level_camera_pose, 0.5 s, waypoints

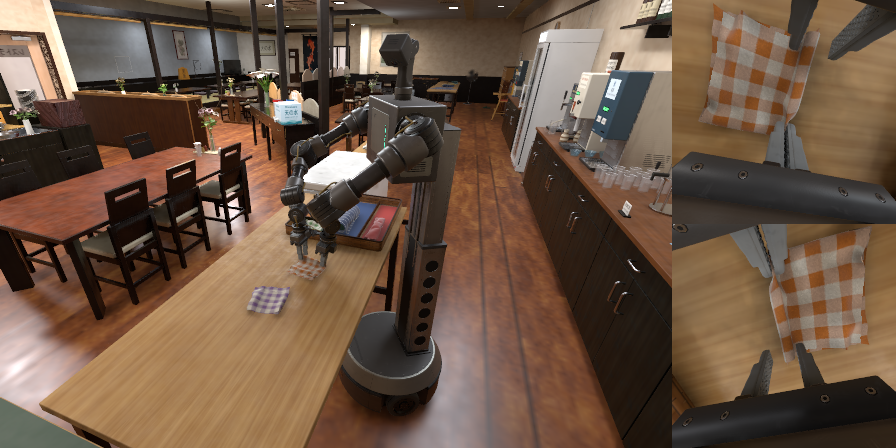R -145 810 1294, 6 100 -3, -42 0 -91, 34. L -52 818 1239, -15 99 7, 42 0 91, 3. Base. Camera 841, 0 45 89, 100 0 0
R464702573506600497458500409034 L487705560485599507542500591003 B500500500

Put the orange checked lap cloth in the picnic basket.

R464700573506600497458500409034 L487705560485599507542500591006
